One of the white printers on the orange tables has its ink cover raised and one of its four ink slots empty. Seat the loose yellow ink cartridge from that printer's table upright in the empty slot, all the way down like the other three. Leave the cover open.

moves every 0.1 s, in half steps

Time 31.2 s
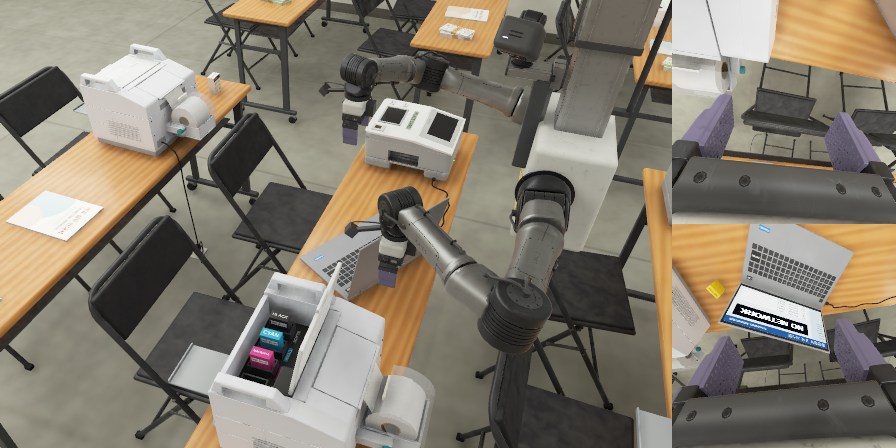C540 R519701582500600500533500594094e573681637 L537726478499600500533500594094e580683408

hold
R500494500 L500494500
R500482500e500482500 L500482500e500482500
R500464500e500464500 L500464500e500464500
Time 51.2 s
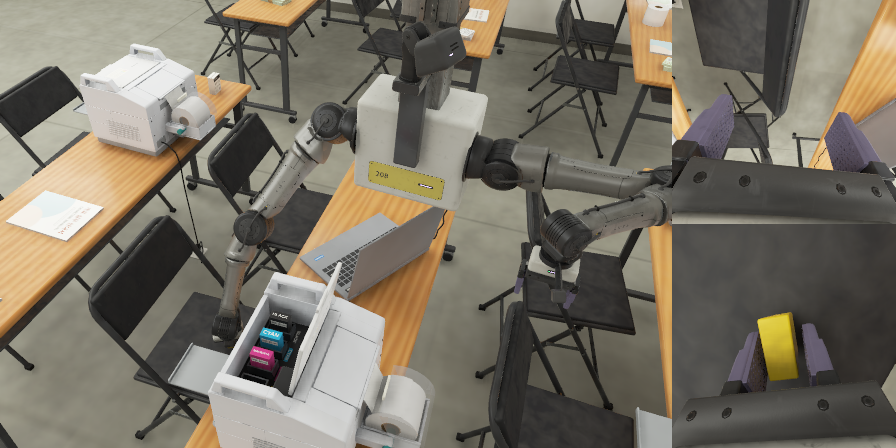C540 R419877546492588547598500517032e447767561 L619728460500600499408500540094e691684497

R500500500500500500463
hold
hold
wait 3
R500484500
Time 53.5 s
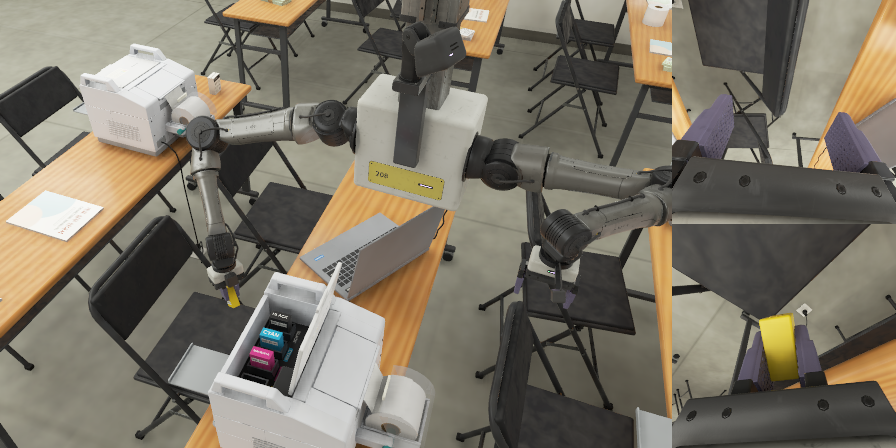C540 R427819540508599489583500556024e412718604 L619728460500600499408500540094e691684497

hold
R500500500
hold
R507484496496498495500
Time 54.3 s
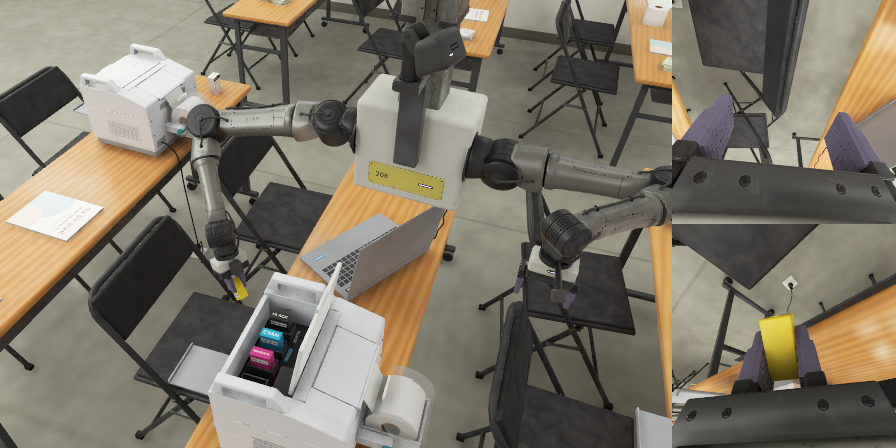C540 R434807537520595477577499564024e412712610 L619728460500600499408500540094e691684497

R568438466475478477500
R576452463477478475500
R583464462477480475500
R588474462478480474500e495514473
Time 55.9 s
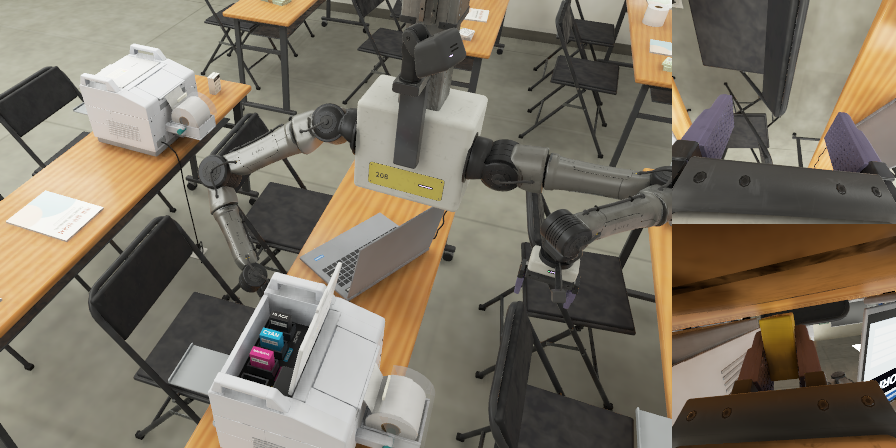C540 R485812515582548467538499593024e420742592 L619728460500600499408500540094e691684497

hold
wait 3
R500500500500500500532
hold
hold
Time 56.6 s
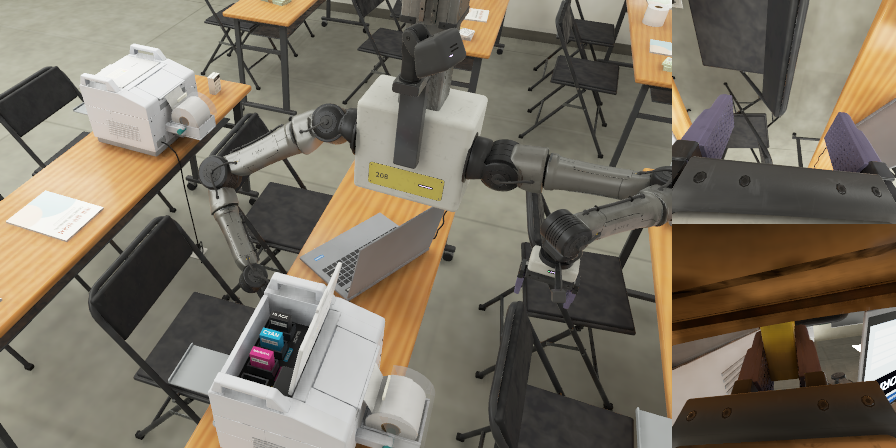C540 R485813515582548467538499593024e420743591 L619728460500600499408500540094e691684497

hold
hold
hold
hold
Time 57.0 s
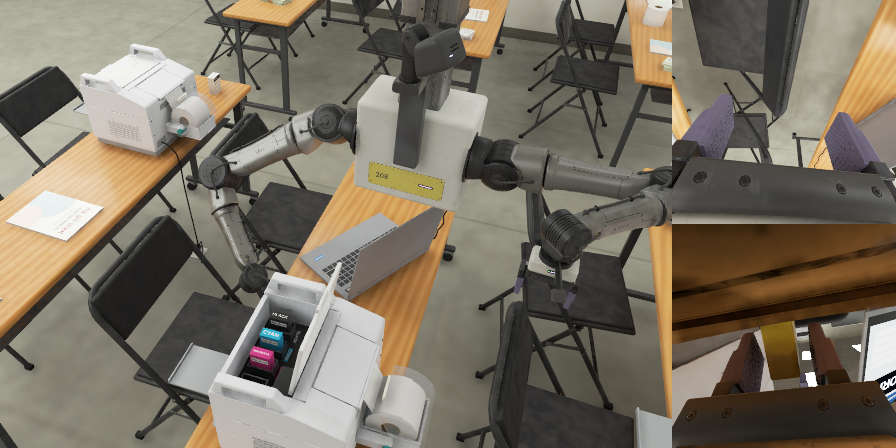C540 R485813515582548467538499593052e420743591 L619728460500600499408500540094e691684497

hold
R500498500502500506506
R500494500508500519500
R500492497513498531500
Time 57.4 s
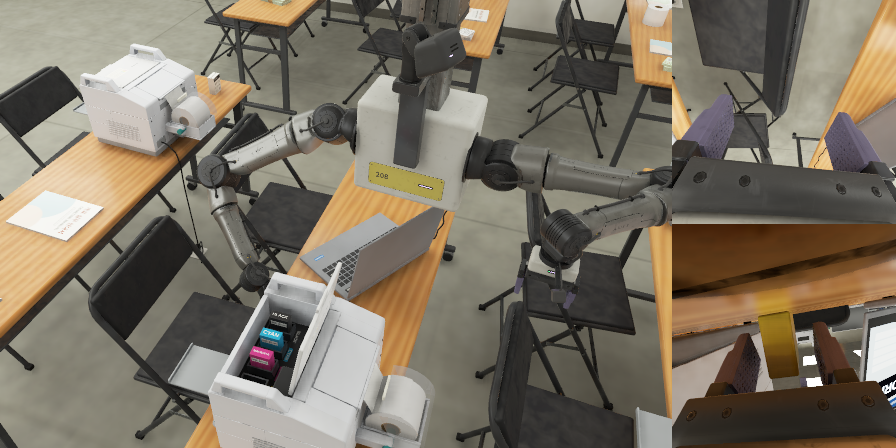C540 R485812515580551468538499593056e419740590 L619728460500600499408500540094e691684497

R502490496514498535500
R505490496514500535500e480434433
R507490499514500535500e488438429
R506492498514500535500
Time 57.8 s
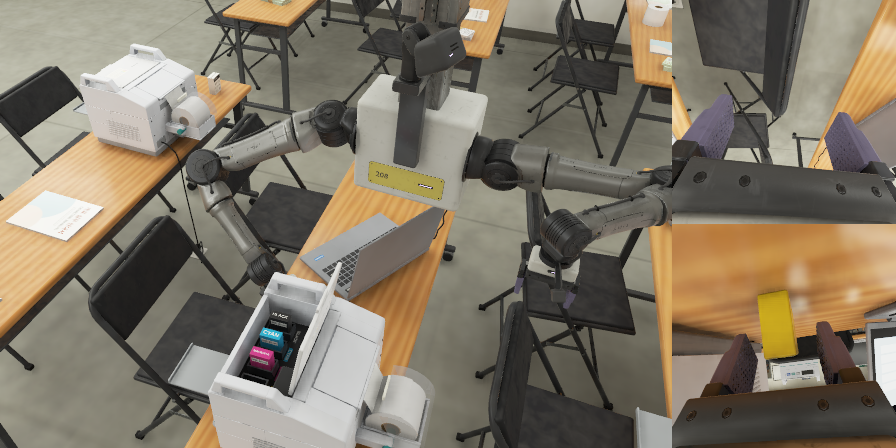C540 R486810515564572475537500593062e415727576 L619728460500600499408500540094e691683497

R506494498516500534500
R506494498516500534500
R507492496514500535500
R506492495512502537500
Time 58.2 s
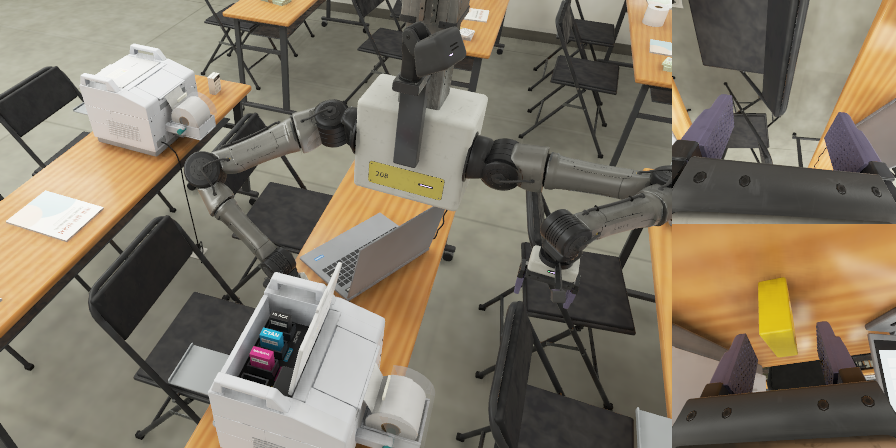C540 R487809514540590485537499593062e416725568 L619728460500600499408500540094e691684497

R506492495514502535500
R507494496516500534500
R507492496514500535500e524498433
R509492498514500535500
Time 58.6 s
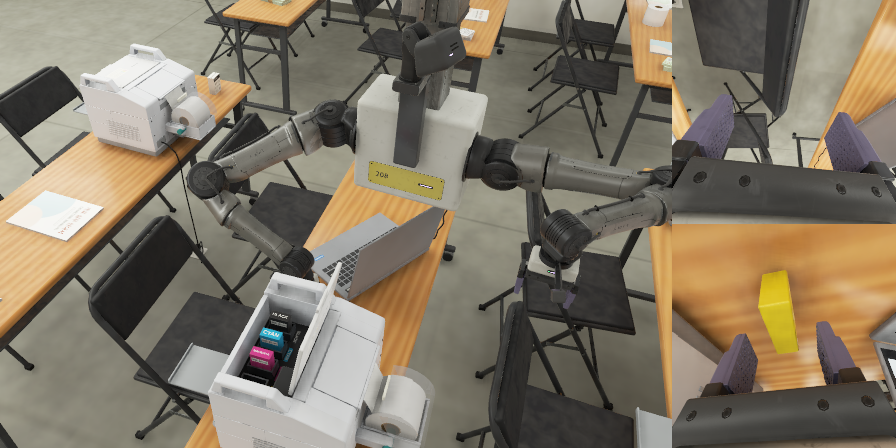C540 R489807514515599494538500593062e420725556 L619728460500600499408500540094e691684497

R509492498514500535500
R509494498516500534500
R509494498516500534500
R509492498515498537500
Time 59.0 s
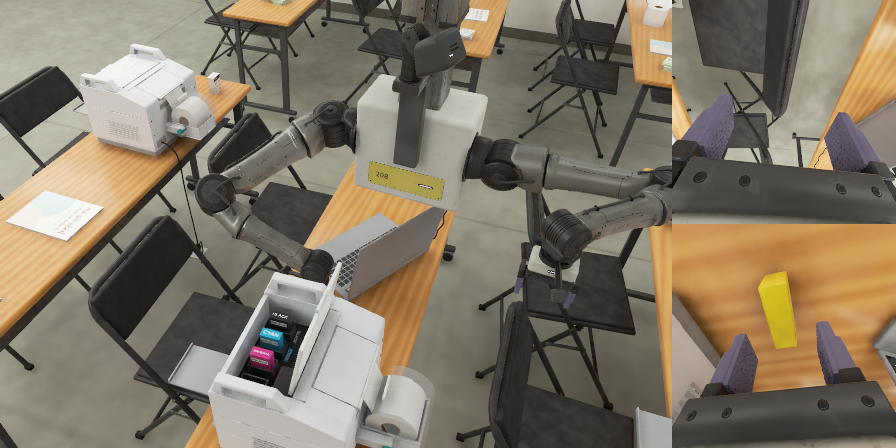C540 R491805513489599505538499593062e428726541 L619728460500600499408500540094e691684497

R509492498515498537500
R510492497514500535500
R510492497516500534500e555500438
R509492495516500534500
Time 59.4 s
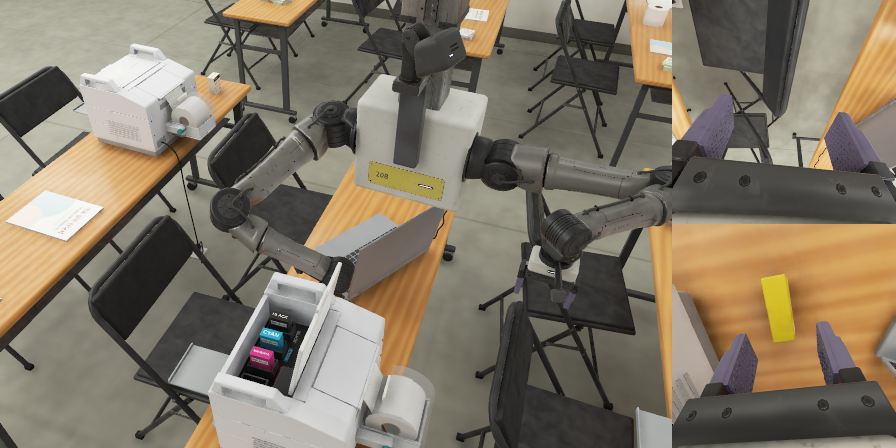C540 R493804512464592516537499593062e439726528 L619728460500600499408500540094e691684497

R509492495513500534500
R509494498510500528500
R506496500507500515500
hold
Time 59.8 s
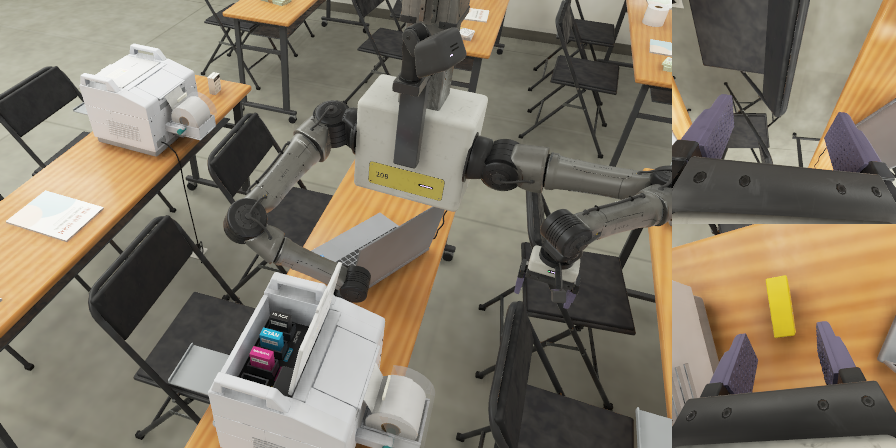C540 R494802512447582522538499593062e448727520 L619728460500600499408500540094e691684497

hold
hold
R487520503500500500490
R475540508500502500500
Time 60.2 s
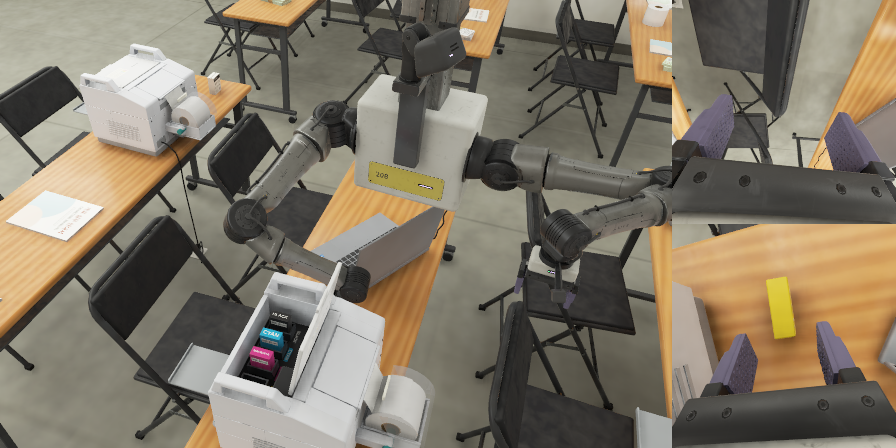C540 R494803512447582523538499593062e448728520 L619728460500600499408500540094e691684497

R469548513
R469544513
R476536509
R484524506
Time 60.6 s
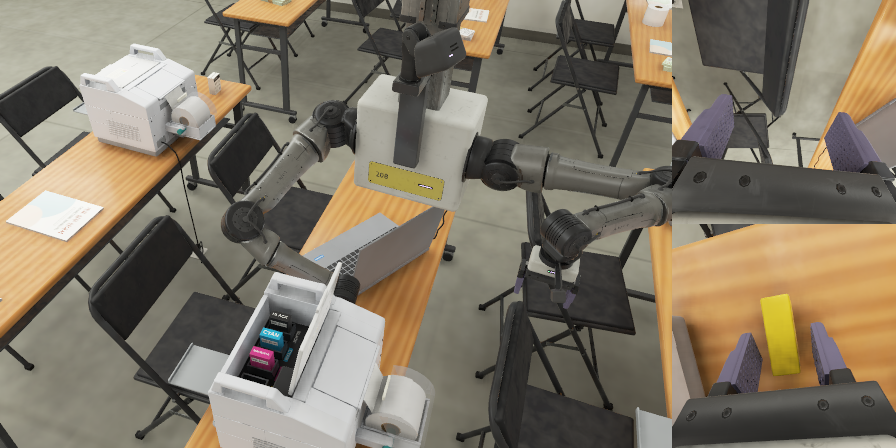C540 R487813514447581523539499592052e445732524 L619728460500600499408500540094e691684497

R493512504
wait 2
R500500500500500500460
R500500500500500500460
R500500500500500500460
